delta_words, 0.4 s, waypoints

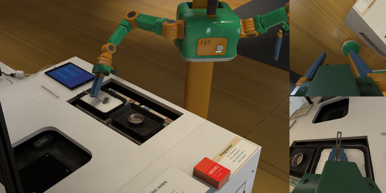R -225 912 1403, -26 62 -74, -74 36 57, 13. L 567 676 1321, 0 100 0, -100 0 -5, 80. Camera 953, 0 55 84, 100 0 0

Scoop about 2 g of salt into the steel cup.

R up 6 away 1 tipaway 3 tipleft 6 close 5 L right 0 tipaway 0
